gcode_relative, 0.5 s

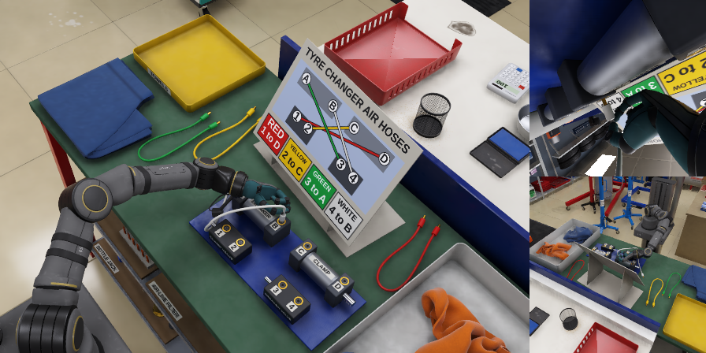R 629 -26 110, 0 -99 13, 94 -4 -35, 0, tips 16 30 92, 18 45 93, 5 38 53. Base. Camera 36 -594 1315, 41 45 -80, 77 -63 4

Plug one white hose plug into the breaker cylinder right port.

G91 G1 X-1.0 Y1.4 Z-0.3 A0.0 B0.0 C0.0 S0.6
